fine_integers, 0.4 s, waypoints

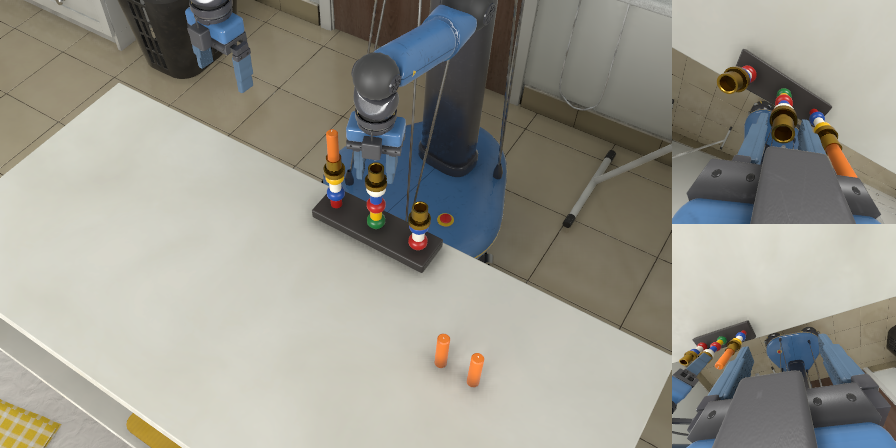R 638 2 326, 0 0 -100, 0 -100 0, 94. L 549 277 179, 1 0 -100, 48 -88 0, 45. Camera 1276 889 1217, -44 -44 -78, -67 74 -4
63823,227,32592,31414,0,-8,9400,54910,27722,17861,-30425,-7763,-115,4481

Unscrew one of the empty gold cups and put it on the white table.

63819,224,32594,31415,0,-3,9400,54881,27786,17831,-31421,-71,-114,4481
